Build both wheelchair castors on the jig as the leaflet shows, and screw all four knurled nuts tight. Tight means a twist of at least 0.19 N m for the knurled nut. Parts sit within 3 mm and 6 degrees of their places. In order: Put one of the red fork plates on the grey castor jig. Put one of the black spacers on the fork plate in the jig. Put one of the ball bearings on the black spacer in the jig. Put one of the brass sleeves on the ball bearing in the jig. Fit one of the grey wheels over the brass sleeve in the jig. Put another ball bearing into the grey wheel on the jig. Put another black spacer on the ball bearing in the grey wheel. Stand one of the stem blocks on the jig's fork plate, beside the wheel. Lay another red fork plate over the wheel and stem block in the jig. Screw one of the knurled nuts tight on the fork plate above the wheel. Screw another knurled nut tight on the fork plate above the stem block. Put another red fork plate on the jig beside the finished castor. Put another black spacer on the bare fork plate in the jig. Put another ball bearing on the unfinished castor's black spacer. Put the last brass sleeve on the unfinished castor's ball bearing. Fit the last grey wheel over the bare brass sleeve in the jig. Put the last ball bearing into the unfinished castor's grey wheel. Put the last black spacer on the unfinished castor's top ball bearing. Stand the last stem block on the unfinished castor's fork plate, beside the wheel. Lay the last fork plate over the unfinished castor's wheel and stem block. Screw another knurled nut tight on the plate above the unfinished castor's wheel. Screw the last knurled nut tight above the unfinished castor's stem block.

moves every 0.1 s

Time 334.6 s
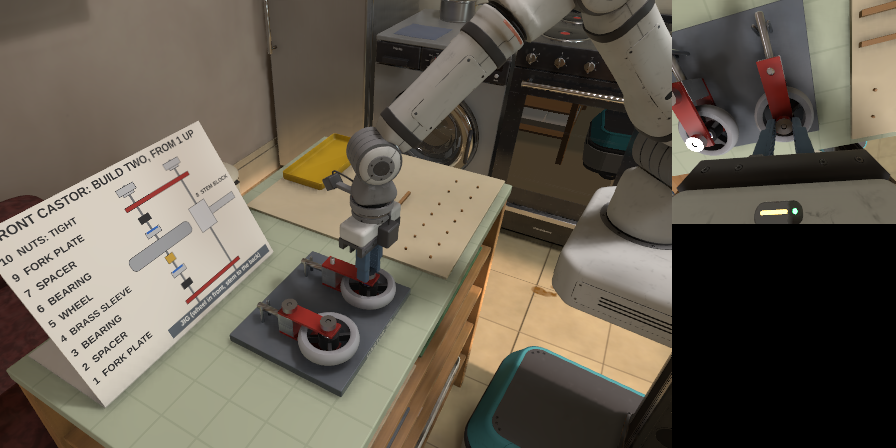C537 R515646410500600501565499576023e585528426

R500501499500519500500
R500501499500518500500
R500501499500515500500
R500501499500510500500
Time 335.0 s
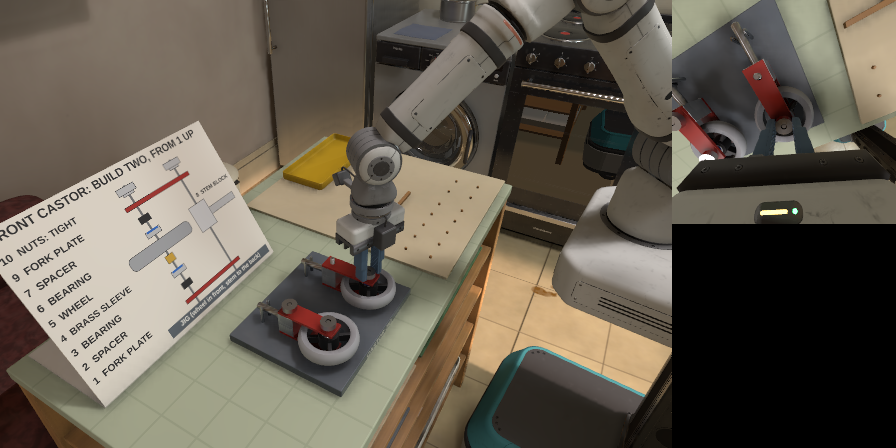C537 R515646410500600501580499560023e585528426

R500501500500507500500
R500500500500499500500
hold
hold
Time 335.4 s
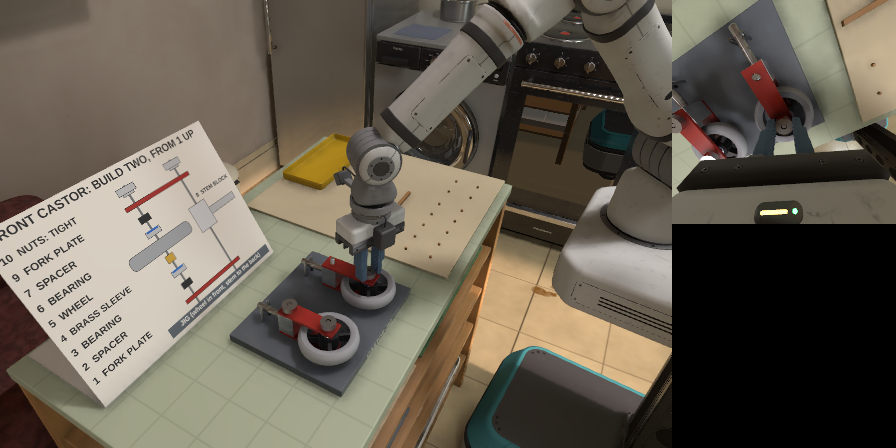C537 R515646410500600501580499560023e585528426

hold
hold
R500500500500507500500
R500500499500515500500
R500500499499521500500
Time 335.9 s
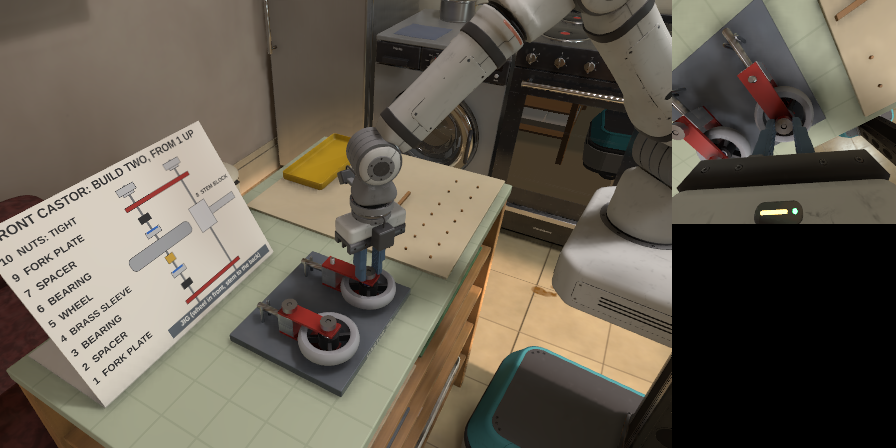C537 R515646410501600501586499550024e585528426

R500500500499521500500
R500500500500514500500
hold
hold
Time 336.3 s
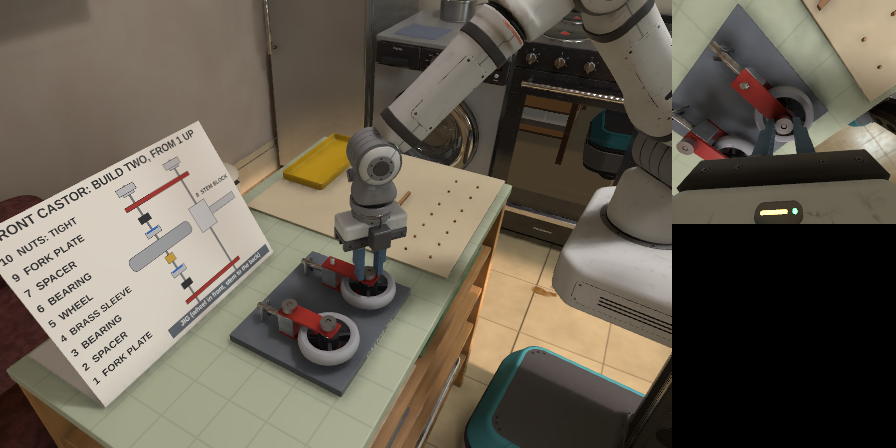C537 R515646410501600500593499537024e585528426

hold
R500500500500502500514
hold
hold
hold
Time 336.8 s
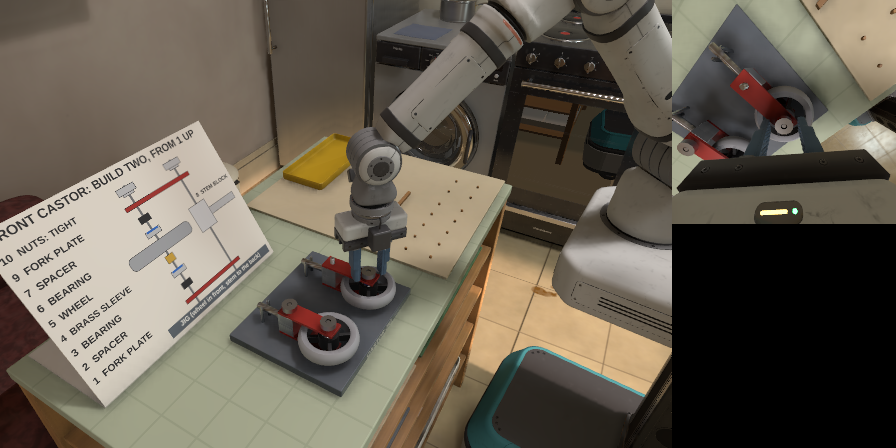C537 R515646410501600500593499536038e585528426

R501493503500499500500
R501482509500497500500
R501478524500493500500
R502485543500490500500
